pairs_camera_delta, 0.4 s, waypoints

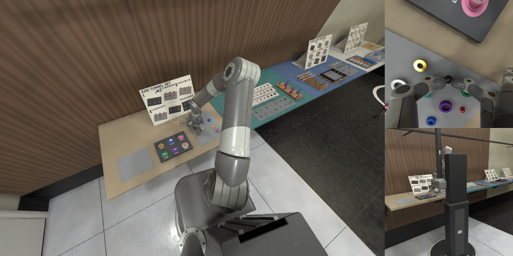R 22 -1 1051, -1 56 83, -78 -52 34, 9, tips 0 -18 158, 30 123 159, 0 14 160, -30 120 161. Base. Camera 871, 0 -57 -82

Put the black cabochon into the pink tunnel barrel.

position x=+0 y=-3 z=-4 grip=-9 thumb thumb_x=+0 thumb_y=+3 thumb_z=-1 index index_x=+0 index_y=-13 index_z=+10 middle middle_x=+0 middle_y=-6 middle_z=-2 ring ring_x=+0 ring_y=-8 ring_z=+6
